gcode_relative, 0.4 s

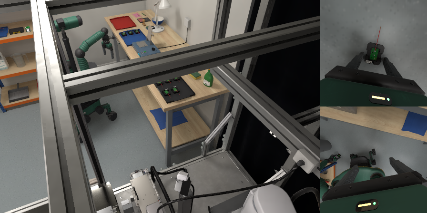R 320 -226 880, 0 0 -100, 0 -100 0, 110. L 298 499 19, 2 -4 -100, -81 -58 0, 70. Base. Camera -939 -2037 2148, 55 49 -68, 66 -75 -1

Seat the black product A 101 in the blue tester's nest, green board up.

T2 G91 G1 X-0.1 Y0.0 Z-1.2
